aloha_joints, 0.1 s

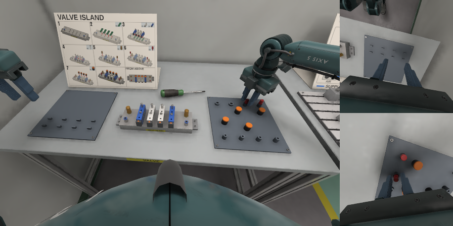R joints 94 49 -102 81 -86 82 96, 530 -308 30, 0 -1 -100, -90 -44 1, 24. L joints 120 75 -109 102 -81 98 -158, 415 409 155, 1 0 -100, 7 100 0, 45. Torso joints 354. Base. Head 0 48. Camera 108 0 424, 67 0 -74, 0 -100 0
[2.087, 1.307, -1.895, 1.777, -1.410, 1.708, -2.757, 0.41, 1.634, 0.847, -1.779, 1.420, -1.507, 1.425, 1.679, 0.22, 0.354, 0.000, 0.000, 0.000, 0.000, 0.838]

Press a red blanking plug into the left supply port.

[2.087, 1.308, -1.895, 1.777, -1.410, 1.708, -2.757, 0.41, 1.634, 0.848, -1.778, 1.421, -1.506, 1.425, 1.679, 0.00, 0.354, 0.000, 0.000, 0.000, 0.000, 0.838]
